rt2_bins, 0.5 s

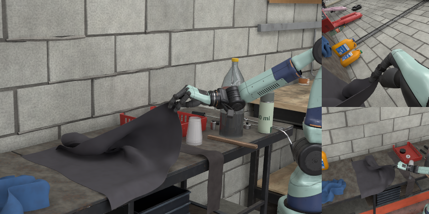R 510 -109 1127, 84 -9 -53, 52 37 76, 0, tips -2 52 119, 19 35 119, 8 55 128, -10 43 56, -22 42 51. Camera 687 1647 1524, -7 -97 -22, -100 7 2

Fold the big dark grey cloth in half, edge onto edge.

0 128 128 128 128 128 128 255 128 128 128 128 128 128 128 128 128 128 128 128 128 128 128
